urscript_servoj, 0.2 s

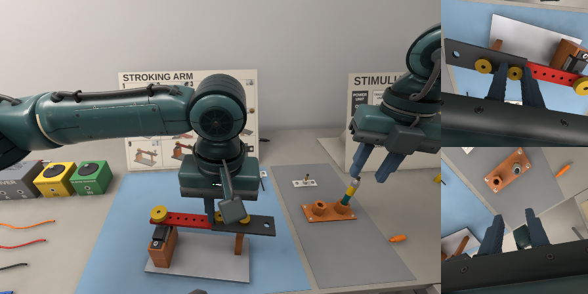R joints -22 119 31 120 -63 83 65, 357 -308 1039, -1 0 -100, -40 -92 0, 33. L joints 94 11 -82 110 97 -96 -90, 326 -29 991, 0 -1 -100, 17 99 -1, 21. Torso joints 360. Base. Head -6 37. Camera 116 -8 1302, 79 -8 -60, -10 -100 0
servoj([-0.3759, 2.0802, 0.5470, 2.1014, -1.0935, 1.4404, 1.1391]) # right
rq_move(180) # right
servoj([1.6487, 0.1927, -1.4355, 1.9251, 1.6897, -1.6792, -1.5671]) # left
rq_move(207) # left
set_torso([0.360])
set_base([0.000, 0.000, 0.0000])
set_head([-0.0997, 0.6497])

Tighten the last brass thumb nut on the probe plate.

servoj([-0.3755, 2.0791, 0.5464, 2.1012, -1.0940, 1.4407, 1.1384]) # right
servoj([1.6493, 0.1893, -1.4359, 1.9238, 1.6885, -1.6790, -1.5677]) # left
rq_move(255) # left
set_head([-0.1008, 0.6497])
